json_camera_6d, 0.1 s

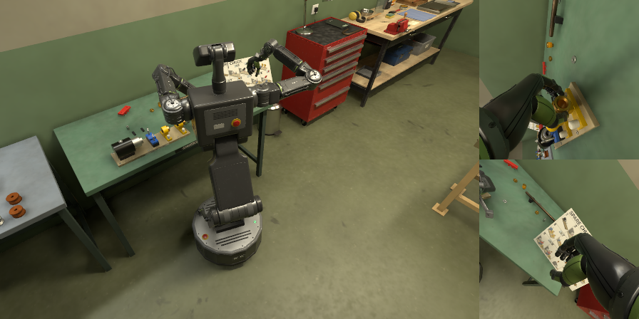R 86 -534 1698, 0 70 71, -75 -47 46, 30, tips 15 24 124, 20 70 125, 4 69 125, -13 70 121, -28 72 110. L -356 -248 1754, -52 82 24, 62 56 -55, 33, tips 15 -22 124, 24 -70 126, 6 -69 125, -10 -43 56, -22 -42 51. Base. Camera 1980, 0 -71 -71
{"right": {"position": [0.086, -0.534, 1.698], "rotation": [-0.661, 0.534, -0.527, -0.750, -0.472, 0.463], "gripper": 0.030, "thumb": [0.015, 0.024, 0.124], "index": [0.020, 0.070, 0.125], "middle": [0.004, 0.069, 0.125], "ring": [-0.013, 0.070, 0.121], "little": [-0.028, 0.072, 0.110]}, "left": {"position": [-0.356, -0.248, 1.754], "rotation": [0.582, 0.138, 0.801, 0.622, 0.559, -0.548], "gripper": 0.033, "thumb": [0.015, -0.022, 0.124], "index": [0.024, -0.070, 0.126], "middle": [0.006, -0.069, 0.125], "ring": [-0.010, -0.043, 0.056], "little": [-0.022, -0.042, 0.051]}, "base": [0.000, 0.000, 0.000]}

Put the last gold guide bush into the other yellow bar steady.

{"right": {"position": [0.086, -0.534, 1.698], "rotation": [-0.661, 0.535, -0.526, -0.750, -0.471, 0.464], "gripper": 0.030, "thumb": [0.015, 0.024, 0.124], "index": [0.020, 0.069, 0.125], "middle": [0.004, 0.069, 0.126], "ring": [-0.013, 0.070, 0.122], "little": [-0.027, 0.071, 0.110]}, "left": {"position": [-0.356, -0.249, 1.754], "rotation": [0.582, 0.139, 0.801, 0.621, 0.560, -0.548], "gripper": 0.018, "thumb": [0.015, -0.034, 0.122], "index": [0.023, -0.063, 0.125], "middle": [0.006, -0.064, 0.124], "ring": [-0.011, -0.042, 0.056], "little": [-0.022, -0.042, 0.051]}, "base": [0.000, 0.000, 0.000]}
